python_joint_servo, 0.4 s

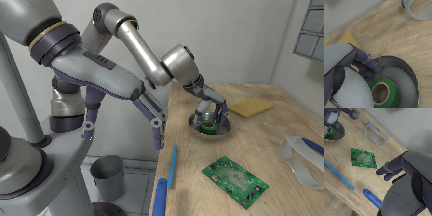R joints -17 -12 129 -43 39 37, 382 -278 188, 0 0 -100, 100 2 0, 106, tips 16 -12 136, 28 115 137, 6 116 138, -18 116 134. L joints -35 50 89 -67 50 99, 613 -28 41, 0 0 -100, -94 -34 0, 74, tips 16 -6 137, 27 -96 138, 6 -97 138, -16 -97 134. Camera 453 -533 372, 0 88 -47, 100 0 0
right.servo_j([-0.289, -0.218, 2.249, -0.746, 0.672, 0.644])
right.gripper.move(0.106)
right.move_thumb(0.016, -0.012, 0.136)
right.move_index(0.028, 0.115, 0.137)
right.move_middle(0.006, 0.116, 0.138)
right.move_ring(-0.018, 0.116, 0.134)
left.servo_j([-0.611, 0.877, 1.555, -1.178, 0.872, 1.729])
left.gripper.move(0.074)
left.move_thumb(0.016, -0.006, 0.137)
left.move_index(0.027, -0.096, 0.138)
left.move_middle(0.006, -0.097, 0.138)
left.move_ring(-0.016, -0.097, 0.134)

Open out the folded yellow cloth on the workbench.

right.servo_j([-0.289, -0.217, 2.248, -0.746, 0.672, 0.645])
left.servo_j([-0.615, 0.849, 1.376, -1.035, 0.972, 1.507])
left.gripper.move(0.075)
left.move_thumb(0.016, -0.005, 0.137)
left.move_index(0.027, -0.097, 0.138)
left.move_middle(0.005, -0.097, 0.138)
